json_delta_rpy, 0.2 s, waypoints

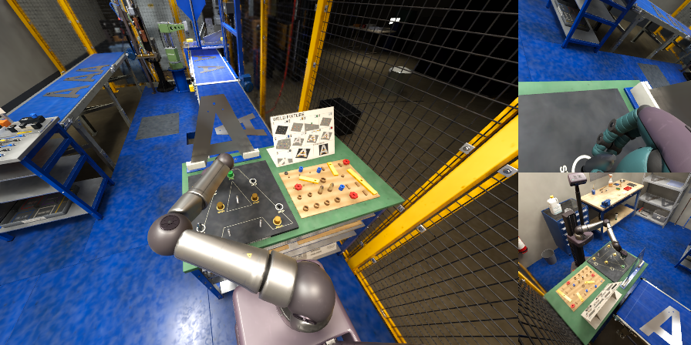R 633 200 66, 0 0 -100, 76 66 0, 11, tips 15 34 123, 24 61 125, 7 60 125, -10 43 56, -22 42 51. Base. Camera 20 132 757, 66 -20 -72, -29 -96 0

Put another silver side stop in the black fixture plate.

{"arm": {"position": {"x": 0.8, "y": -1.5, "z": -8.6}, "rotation": {"roll": 0.0, "pitch": 0.0, "yaw": -0.1}, "grip": 0.00, "thumb": {"thumb_x": 3.0, "thumb_y": 25.3, "thumb_z": -11.4}, "index": {"index_x": -2.8, "index_y": -14.2, "index_z": -5.7}, "middle": {"middle_x": -0.9, "middle_y": -13.1, "middle_z": -7.0}, "ring": {"ring_x": -0.1, "ring_y": -0.5, "ring_z": -0.1}, "little": {"little_x": 0.5, "little_y": -0.4, "little_z": 0.2}}, "base": {"forward": 0.1, "left": 0.0, "turn_left": 0.0}}
